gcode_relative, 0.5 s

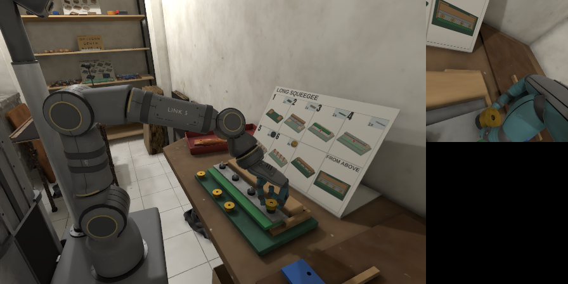R 446 -129 926, -1 0 -100, 70 -71 0, 15, tips 9 20 104, 13 56 106, 5 38 53. Base. Camera 204 -505 1280, 25 88 -40, 96 -29 -5

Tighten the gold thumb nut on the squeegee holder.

G91 G1 X0.7 Y1.3 Z16.0 A0.0 B0.0 C1.5 S26.5
M100 (thumb) 2.3 -8.6 0.2
M100 (index) 0.0 9.8 0.4
M100 (middle) 0.0 -1.5 5.3
